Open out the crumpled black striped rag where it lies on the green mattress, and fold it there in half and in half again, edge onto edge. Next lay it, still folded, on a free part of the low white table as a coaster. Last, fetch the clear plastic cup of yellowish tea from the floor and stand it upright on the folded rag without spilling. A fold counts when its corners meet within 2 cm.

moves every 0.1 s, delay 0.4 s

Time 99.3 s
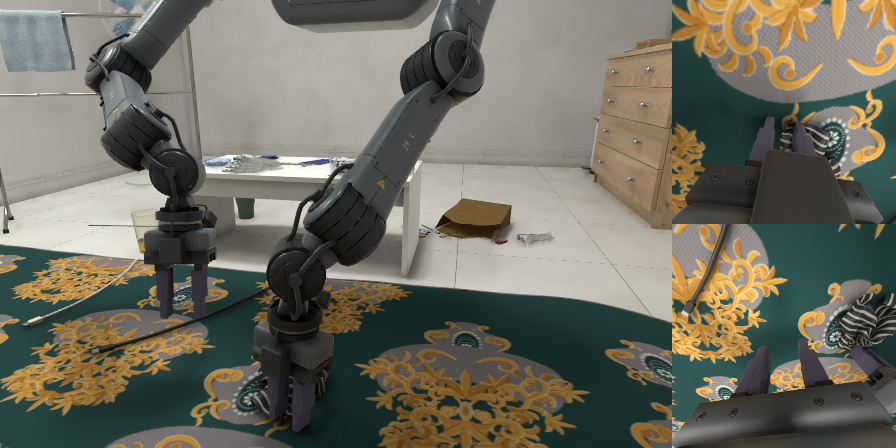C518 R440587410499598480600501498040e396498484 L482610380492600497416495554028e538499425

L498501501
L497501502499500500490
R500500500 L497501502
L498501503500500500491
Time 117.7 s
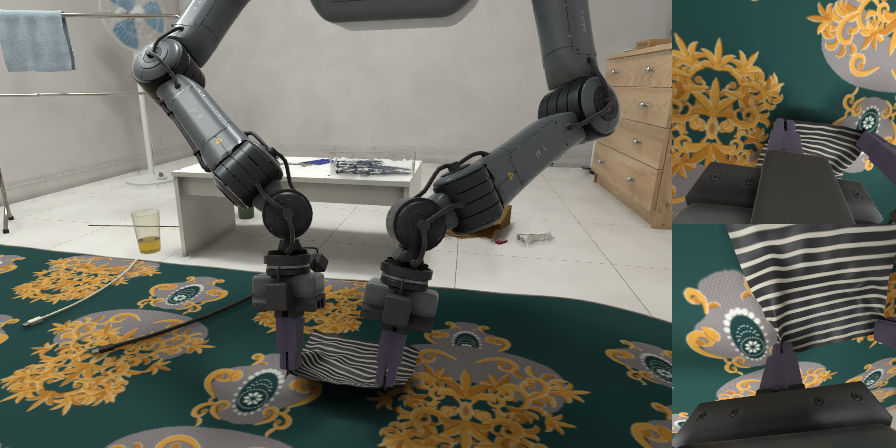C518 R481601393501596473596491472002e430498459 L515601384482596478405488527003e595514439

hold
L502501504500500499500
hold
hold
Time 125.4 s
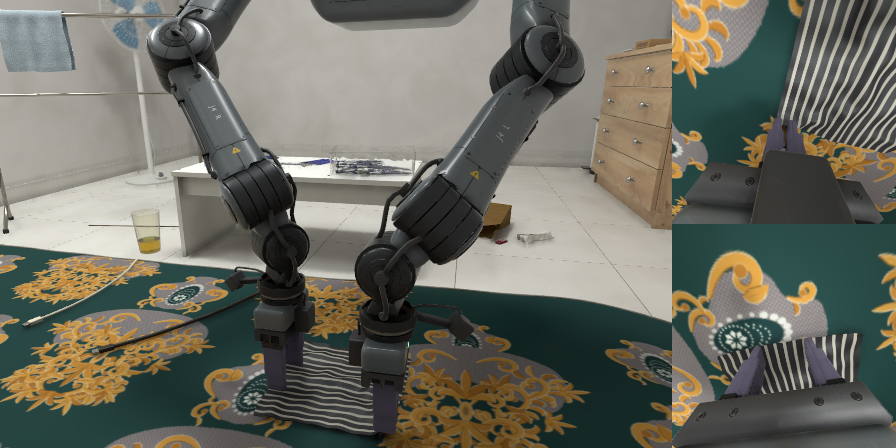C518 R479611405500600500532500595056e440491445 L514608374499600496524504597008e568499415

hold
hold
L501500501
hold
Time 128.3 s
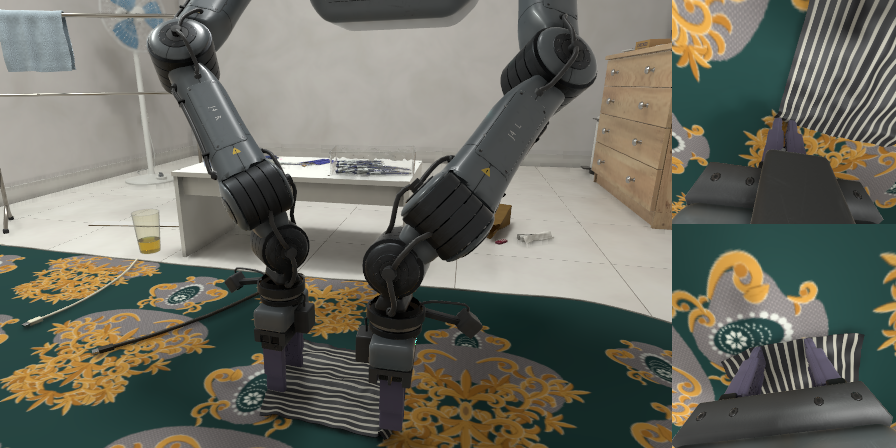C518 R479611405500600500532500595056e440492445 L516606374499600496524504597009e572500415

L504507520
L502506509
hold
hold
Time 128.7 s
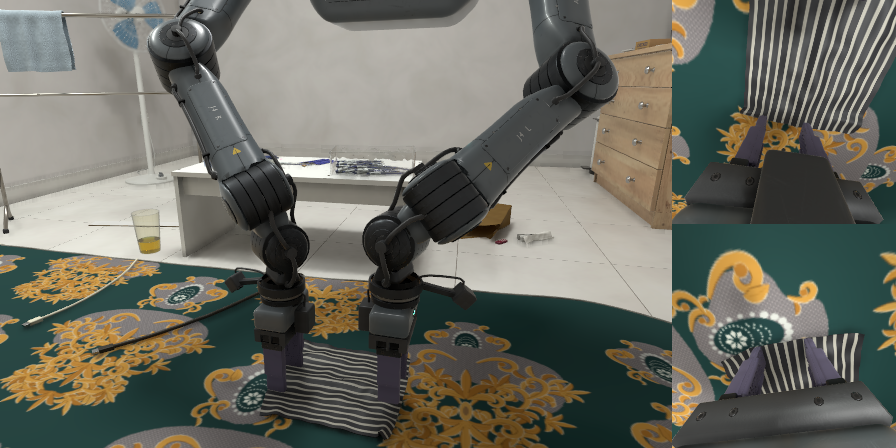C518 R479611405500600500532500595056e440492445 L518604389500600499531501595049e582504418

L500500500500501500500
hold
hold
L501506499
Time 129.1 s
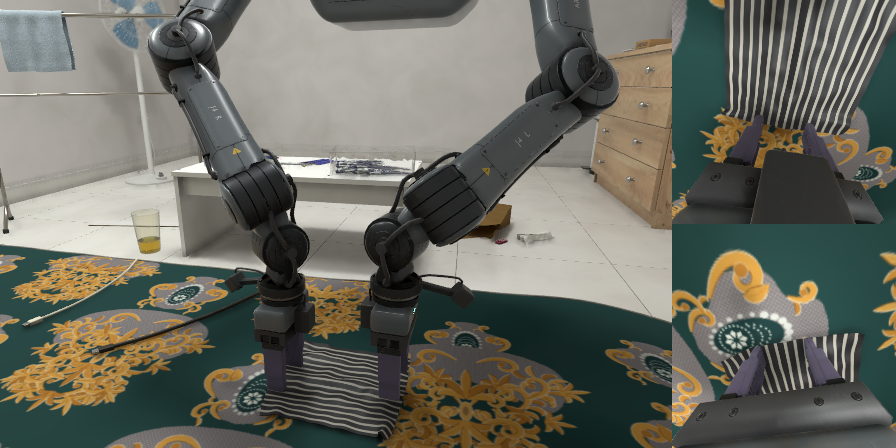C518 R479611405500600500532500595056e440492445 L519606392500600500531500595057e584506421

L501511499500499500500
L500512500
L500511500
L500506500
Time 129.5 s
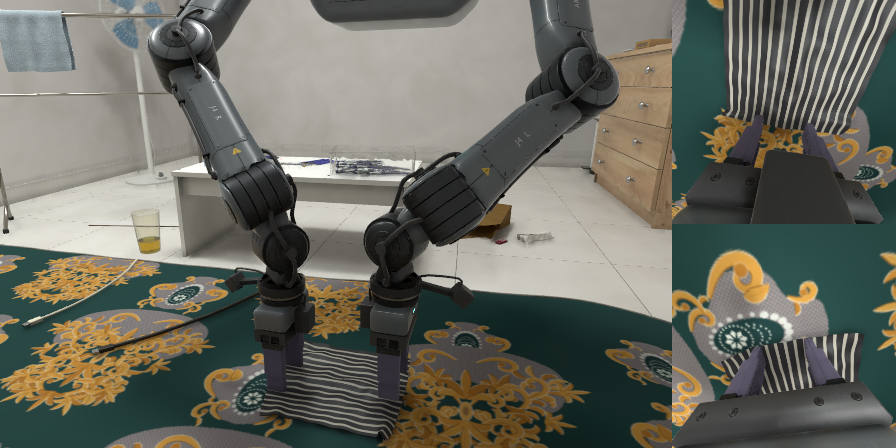C518 R479611405500600500532500595056e440492445 L519606392500600500532500595057e584506421

hold
hold
hold
hold
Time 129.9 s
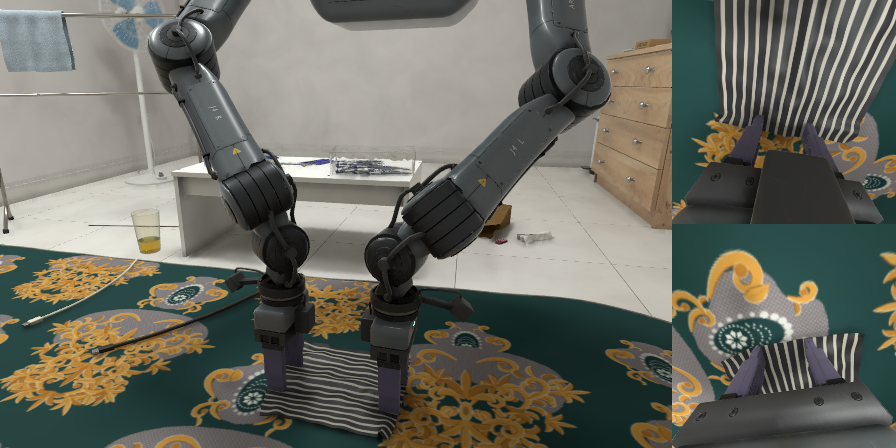C518 R479611405500600500532500595056e440492445 L519611392500600500531500595057e581506421

hold
L501501500
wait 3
R500501500
L501502500
hold
R500502500
hold
R500503500500500500490 L501502501500500500490
R500503501500500500490
R500502501500500500490 L501502502500500500490
R501502502
R501502503500500500490 L502501503500500500490
R501503503500500500490 L502502503500500500490
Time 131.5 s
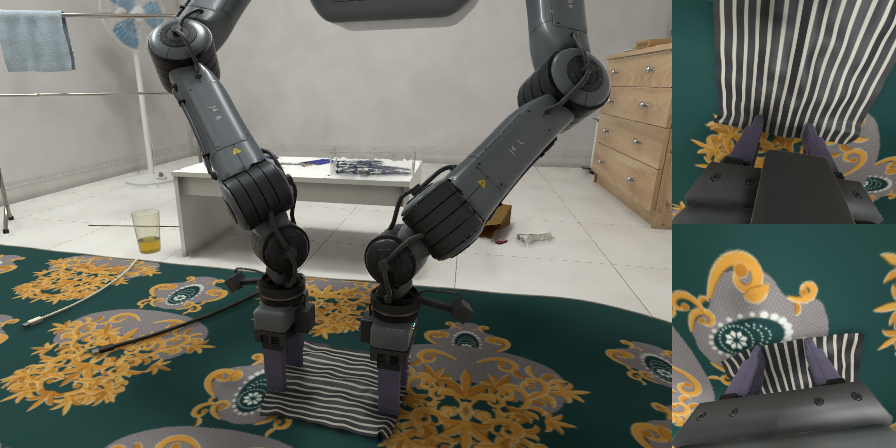C518 R479611405500600500531500595056e440492445 L519611392500600500531500595057e581506421

R501503504500500500490 L502502503500500500490
R501503504500500500490 L501502503500500500490
R501503505 L501502503500500500490
R501503504500501500490 L501502503500500500490
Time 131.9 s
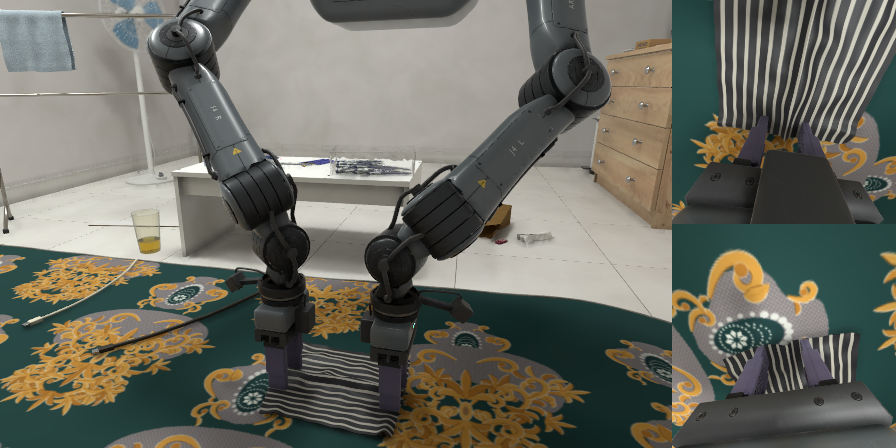C518 R479611405500600500531500595046e440492445 L519611392500600500531500595044e581506421

R501503504500500500490 L501503503500500500490
R501503505500500500490 L501503503500500500491
R501503505500500500490 L501502503501500500493
R500504503500500500490 L501502503501500500495
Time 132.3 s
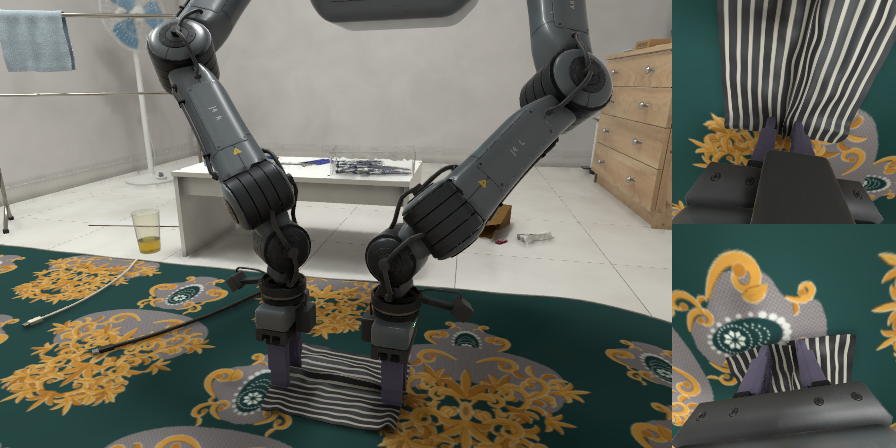C518 R479611406499600500531500595036e440492446 L519611393500600500531500595024e582506422

R500504503500500500490 L501502502500500500500
R500504502500500500491
R500504502500500500492
R500504501500500500495
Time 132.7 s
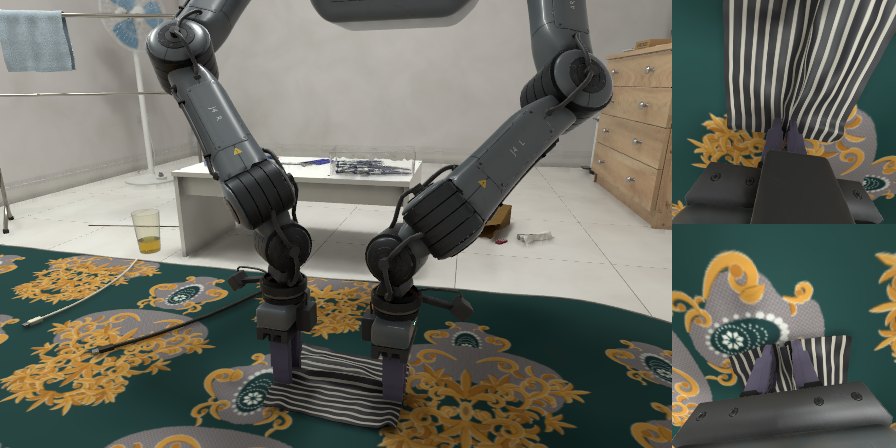C518 R479611406499600500532501595026e439492446 L520611393500600500531500595009e582506422

L501502502500500500496
hold
hold
R500504502 L501502501501500500509
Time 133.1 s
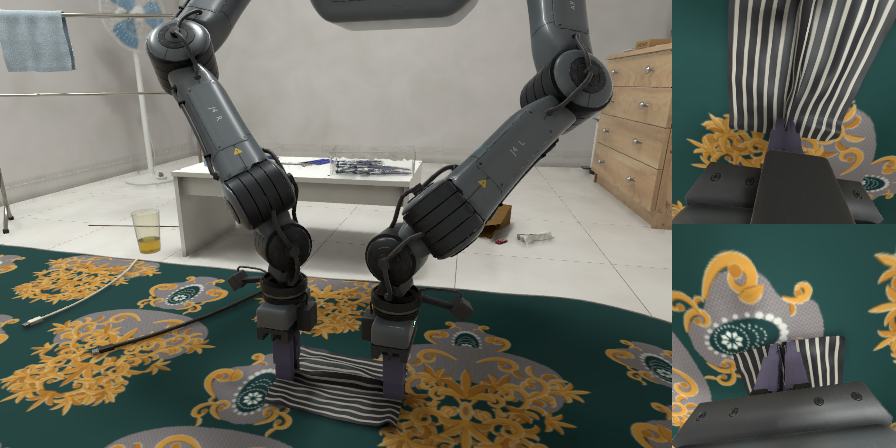C518 R479611406500600500532500595011e439492446 L519611393500600500531500595003e582506422

hold
hold
R500504502500500500513
R500502501
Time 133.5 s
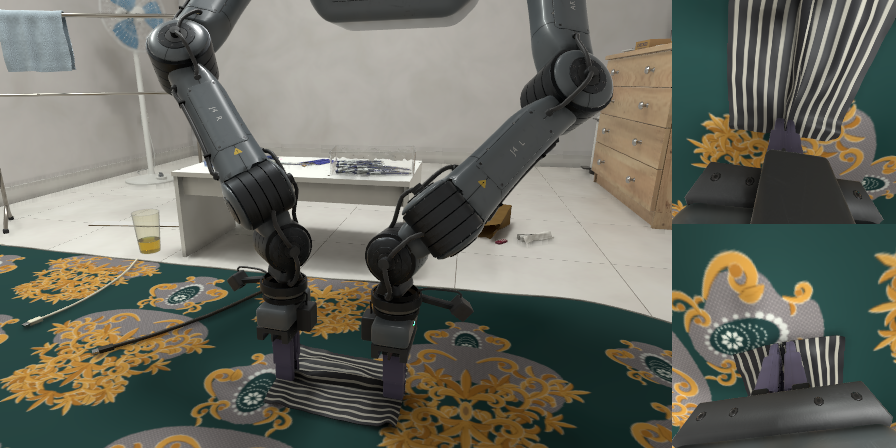C518 R479611406500600500532500595009e440492446 L519611393500600500531500595003e582506422

R500501501500500500525
R499501500
R499501499500500500529
hold
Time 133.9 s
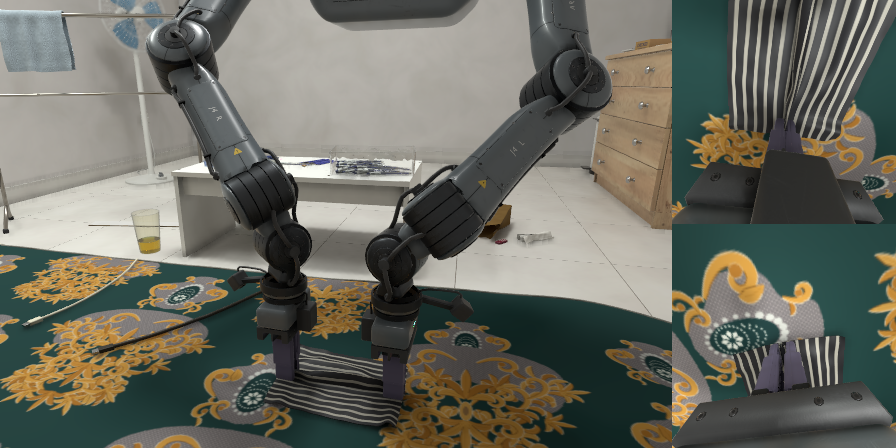C518 R479611406500600500532500595009e439492446 L519611393500600500531500595003e582506422

R500501500500500500510
R500501500
R500501500
R500502499
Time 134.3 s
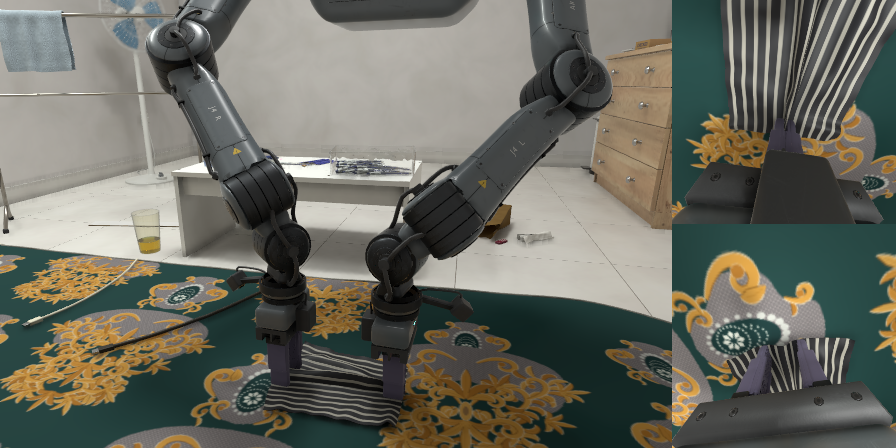C518 R479611406500600500532500595044e439492446 L519611393500600500531500595003e582506422

R500503499
hold
L501502501
hold
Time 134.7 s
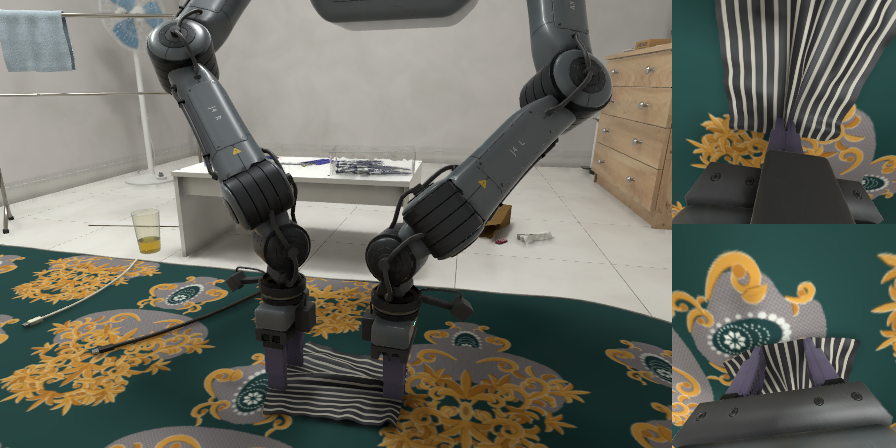C518 R479611406500600500532500595054e440492446 L519611393500600500531500595003e582506422

hold
R500498499
R500497499
R500498501
R501499504
R501501503
R501503501
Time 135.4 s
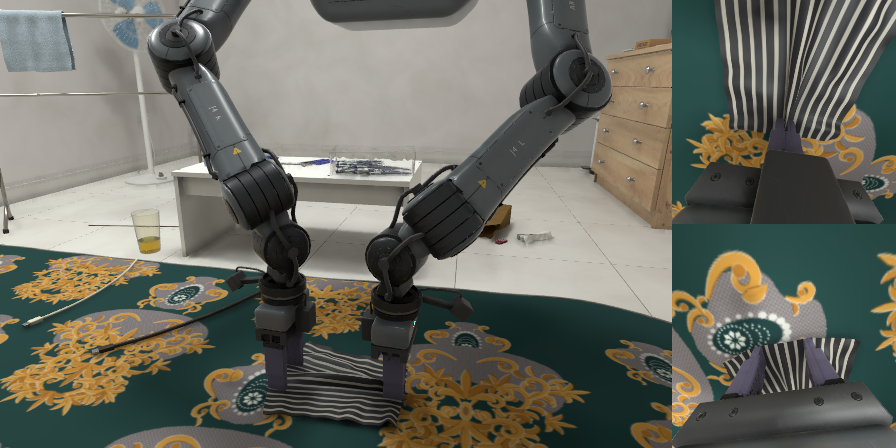C518 R479611405499600500532500595054e440492446 L520611393500600500531500595003e582506422

R501503501
hold
hold
hold
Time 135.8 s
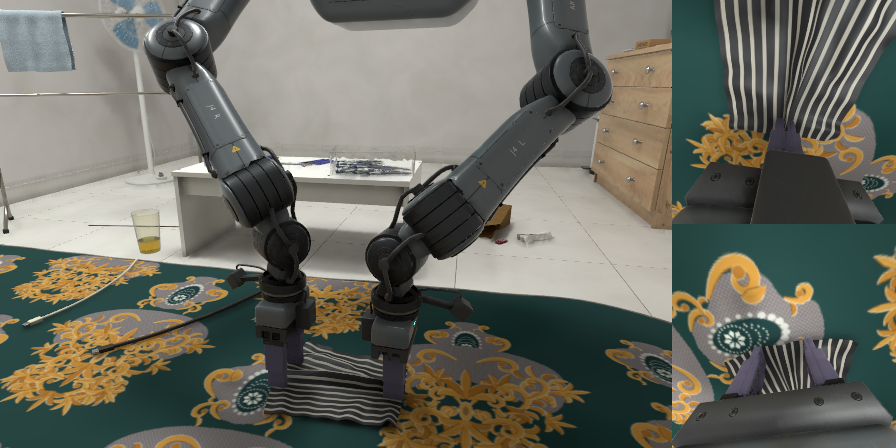C518 R479610406499600500532500595054e439492446 L520611393500600500531500595003e582506422

hold
hold
R500501502
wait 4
R500502501
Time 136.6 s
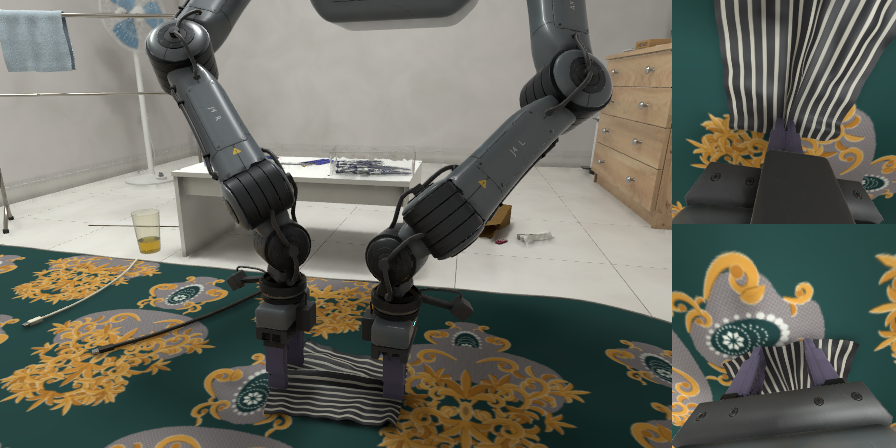C518 R479611406500600500532500595054e439492446 L520611393500600500531500595003e582506422

R500503501
R500503501
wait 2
R501504501499501500490
R501503502
R502503502500500500490
hold
R502503501499500500490
R502503502499500500490
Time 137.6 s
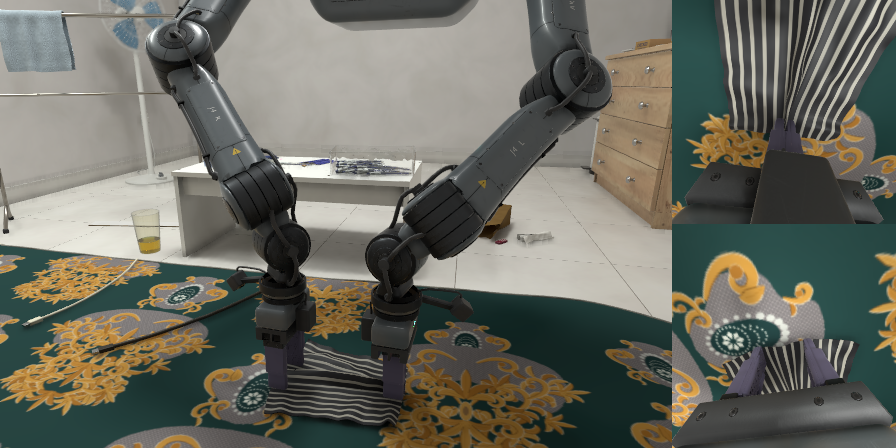C518 R479611406500600500532501595054e439492446 L519611393500600500531500595003e582506422

R502503502500500500490
R503503502
R503503502499500500490
R503503502499500500490
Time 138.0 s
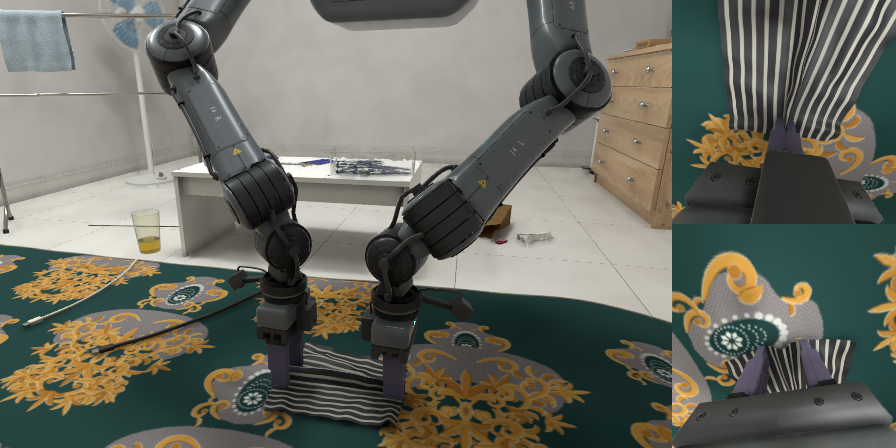C518 R479611407500600500532501595044e439492446 L519611393501600500531500595003e582506422

R502503502500500500490
R502503501500500500490
R501503500500501500492
R501503500500501499492
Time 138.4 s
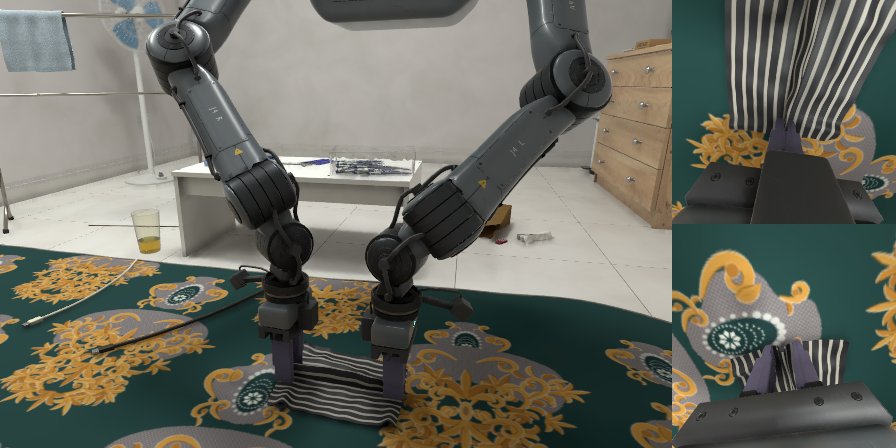C518 R480611407499600499532501595025e439492446 L519611393500600500531500595003e582506422

R501503501499500499497
R501503501499500500500
hold
hold
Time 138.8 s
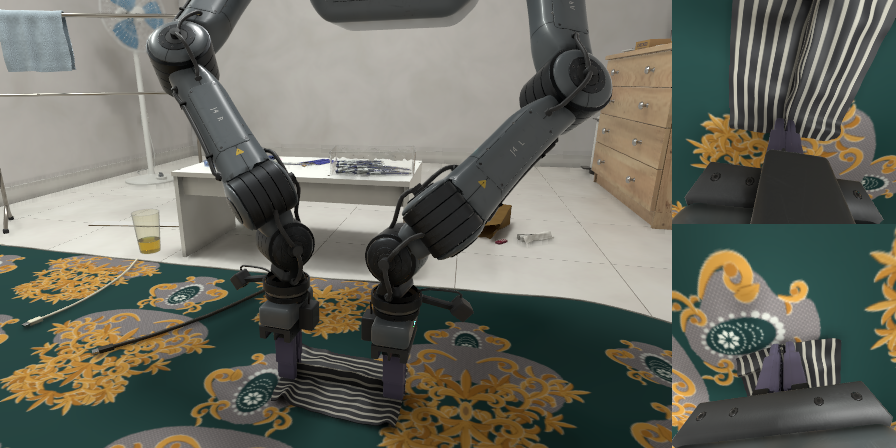C518 R480611407500600500532500595006e439492446 L520611393500600500531500595003e582506422

R499495496496500501500 L500495497496500502500
R498487491492500503496 L498486492491500503500
R496480487488500504500 L496479487487500504500
R495476483485500505500 L494475483485500505500
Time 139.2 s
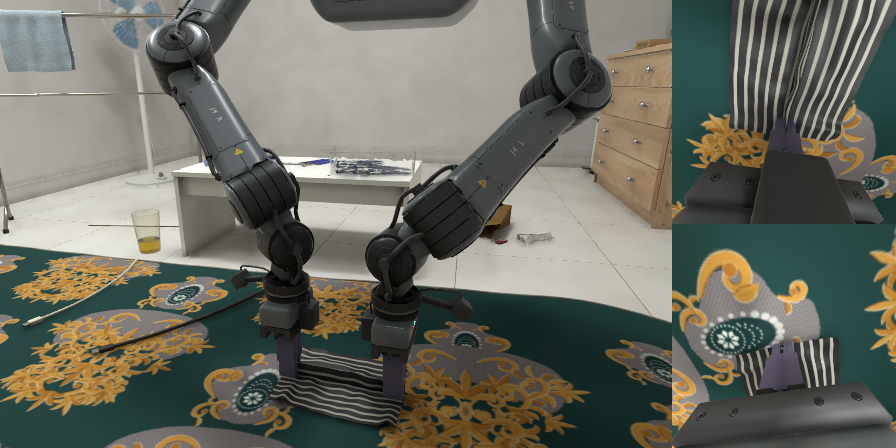C518 R480611407500600499532501595003e439492447 L519611393500600500531500595003e582506422

R493474482484500505509 L493474482484500506500
R494473482484500505500 L493473482484501506500
R495473482484501505500 L494473483484501506500
R496476485484500506500e490488497 L494475485483500506500
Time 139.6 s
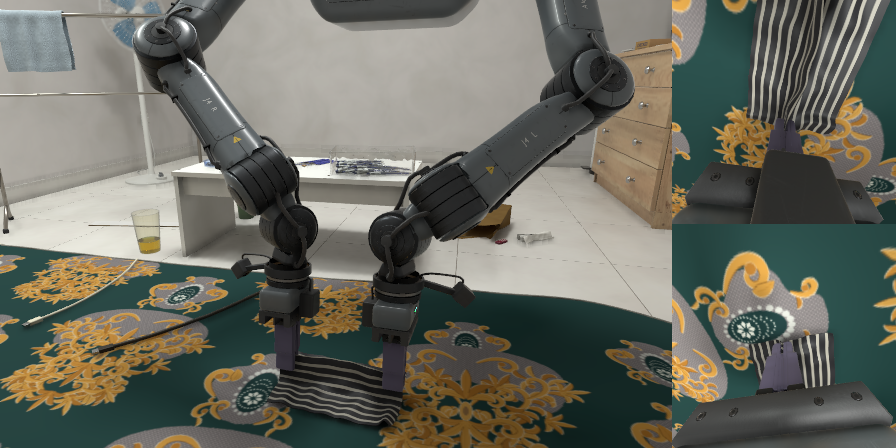C518 R479604403495599486532515594003e434490447 L519604389496599486531515594003e589506422

R499485494483500506500e495491496 L497485495483500505500
R503497506484500505500 L502497507484500505500
R507509523486500504500 L508509523486500505500
R511516535489500504500 L512516535489500504500
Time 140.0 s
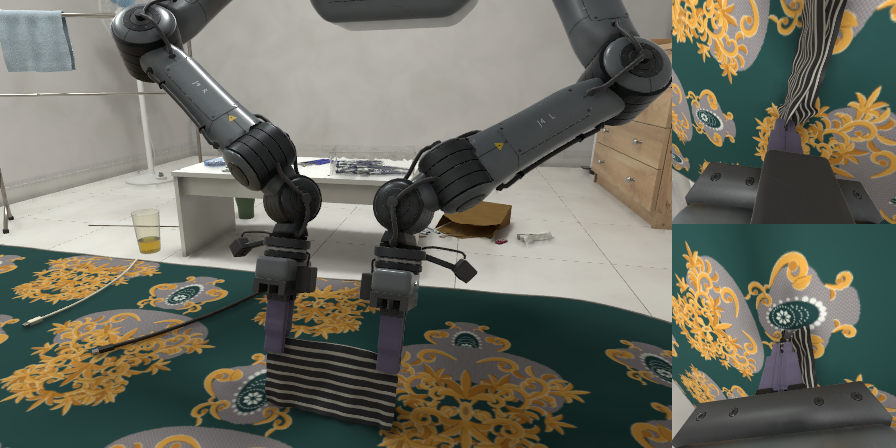C518 R476593395487592463530539587003e426486448 L515592382487592462529540587003e600503418

R514518540493500503500 L514518539493500503500
R514518540496500501500 L514518539496500501500
R513520538 L513520537498500500500
R512521536 L511521536e486510509
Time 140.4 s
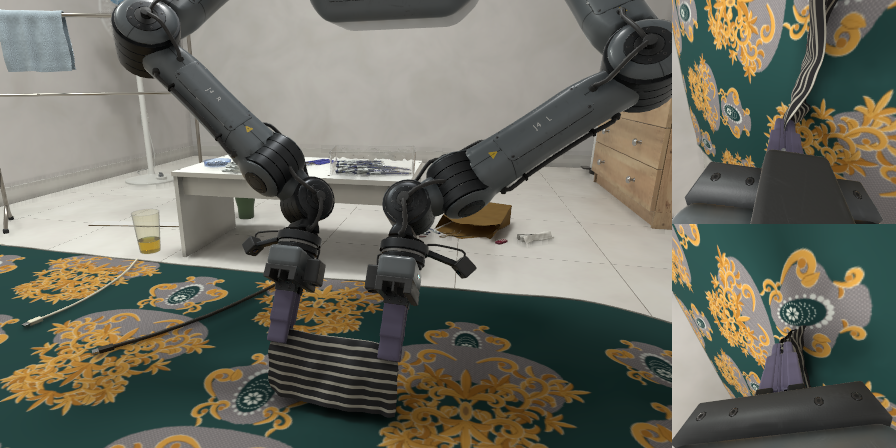C518 R478592400481580443526560576003e426484447 L517592387481580443526560576003e603498414

R511519533 L510520533
R510517529 L510517529
R509512523 L508512524
R507507517500500500515 L506507518500500500515
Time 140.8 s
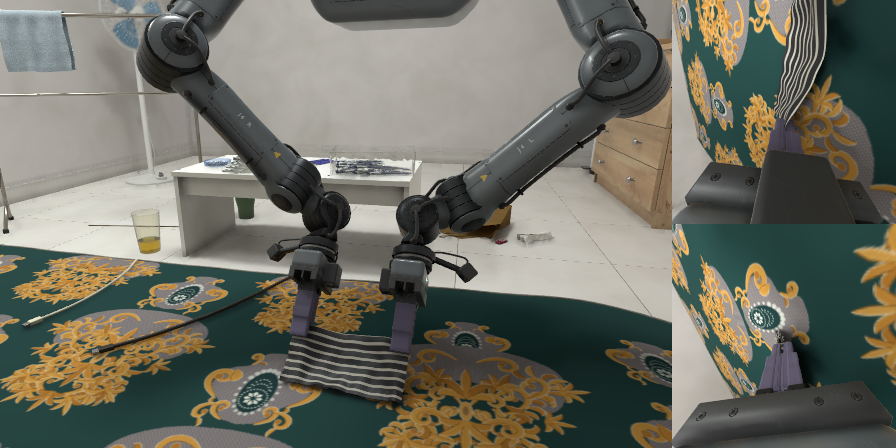C518 R484601418479577439525564572003e435490446 L523601404479577439525564572003e598500415

R503503509 L504504509e502506509
R501500502 L501501502e505505508
R500499500 L500499500e504503505
R500498502 L500497501e504502504
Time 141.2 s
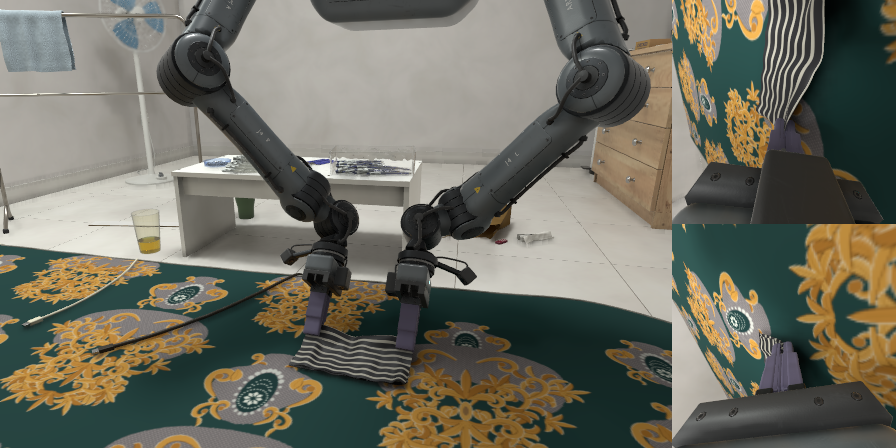C518 R488607430479577439525564572003e442496449 L527607416479577439525564572003e594504420

R502491507 L502491507e505501503
R504484513501499500540 L505484513501499500526e508500502
R505481513505494502540 L512481511505494502500
R504480509510489504528 L519480505510488503500
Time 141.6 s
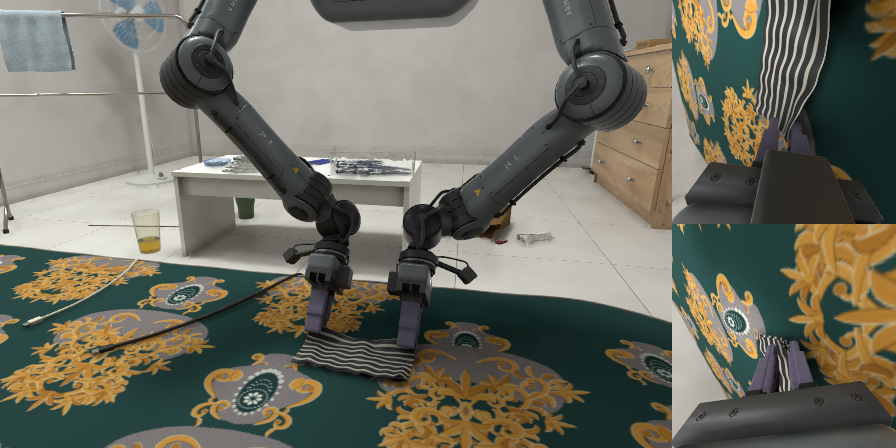C518 R489607431479577439525564572018e443497450 L528607418479576439525564572018e595506423

R503480502515483505500e469485502 L524480497514483505500
R501481498518479505500e465488510 L527481491517479506500e561485514
R501483497517479505500 L526483489517480506500e557484519
R501486498515481505500 L523485492515482505500e546485521
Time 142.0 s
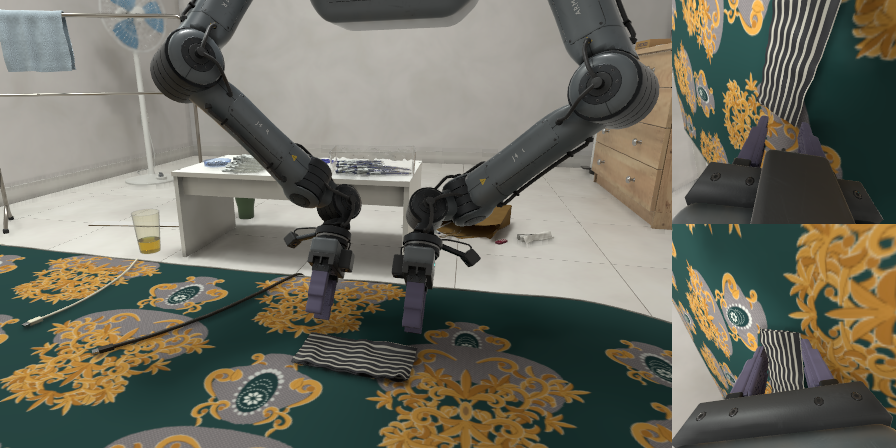C518 R490600437481580442519560577054e440494448 L532600422482580442519560577044e600506423

R502490497514480505500 L522488493514482505500e536490524
R505496492513476504500 L522492489513482504500e527497528
R508500484512472503500 L523495485511482503500
R510502480511470503500 L522496482510481503500
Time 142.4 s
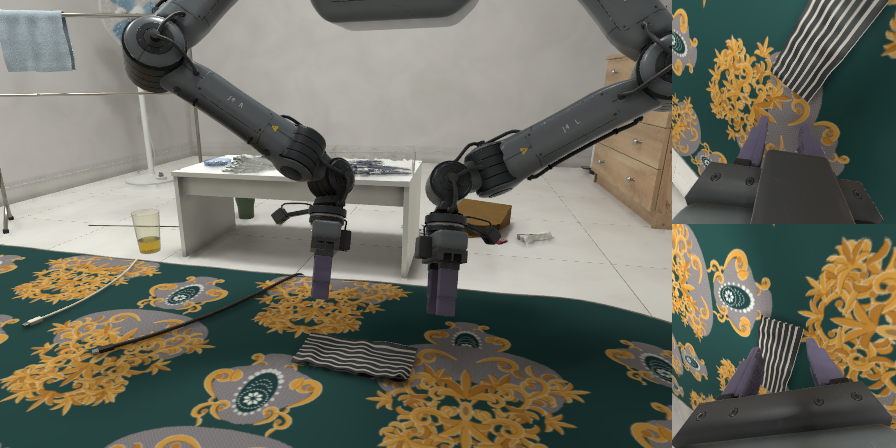C518 R491592436490591459490540591060e426490452 L542592419489591459489540591044e623500428

R511503481510470503500 L521497481509481503500
R511504483510470503500 L520498484509481503500
R510504484511470502500 L520498486510481502500
R509503484510471502500 L519498486510482502500
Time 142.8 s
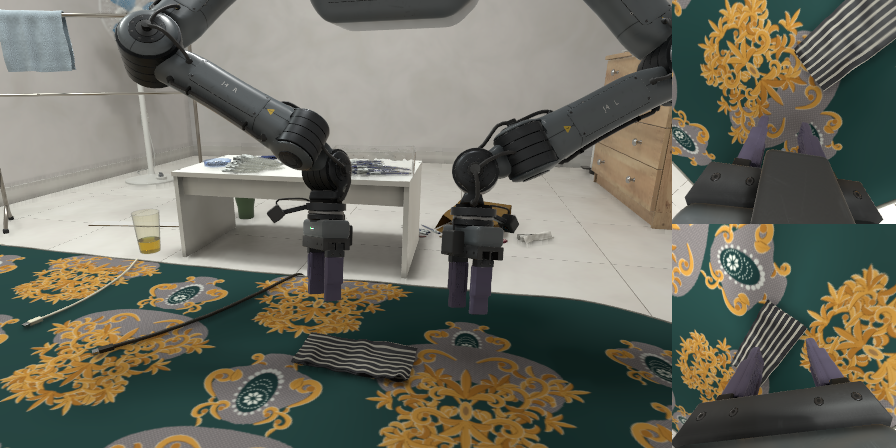C518 R494591431497597475453521586060e425488451 L552589414493596474462522590044e636498439

R508502484509473502500 L517498485508484502500
R507502487507479502500e523490484 L513498488506487502500
R505501491505487501500 L510498492504491501500
R502501497502494501500 L505500498502496500500
